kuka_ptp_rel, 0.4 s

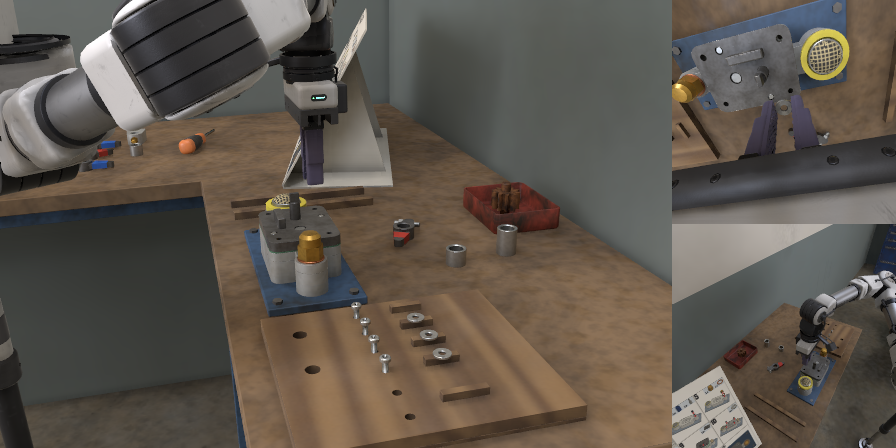R joints 63 108 -73 131 -65 91 -109, 571 40 117, -1 0 -100, 1 100 0, 17. Torso joints 480. Base. Camera 400 -822 383, 21 91 -36, 97 -24 -3

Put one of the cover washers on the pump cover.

PTP_REL {A1 -1.22, A2 -1.54, A3 -4.41, A4 1.67, A5 -4.08, A6 -2.59, A7 1.52}
GRIP(12.2)
